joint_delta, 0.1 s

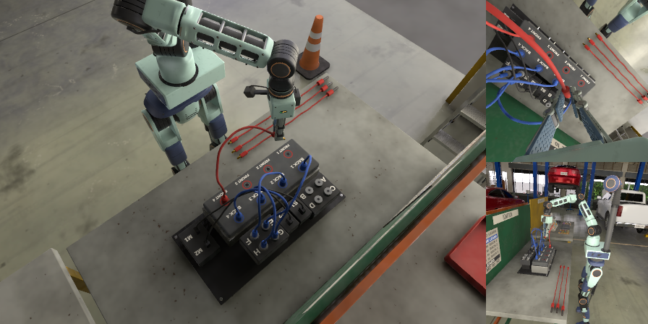R joints 46 38 76 99 142 -72 -19, 506 63 358, 4 3 -100, -84 55 -2, 16. Torso joints 452. Base. Camera 881 -370 1161, -39 31 -87, 63 78 -1

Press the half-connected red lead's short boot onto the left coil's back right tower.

R425525470411476441473492 B500500500
